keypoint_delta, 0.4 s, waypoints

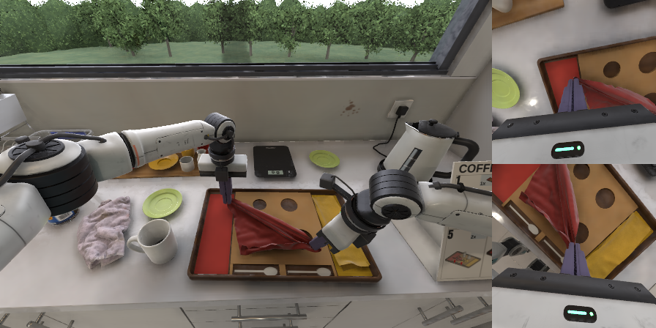R 183 472 259, -18 96 22, 79 1 61, 2. L -61 482 416, 1 100 1, 100 -1 -5, 2. Base. Head -3 39. Camera 533, 0 63 78, 100 0 0

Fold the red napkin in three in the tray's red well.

R499499502506502500499501495 L499500501494501501503500500 B500500500
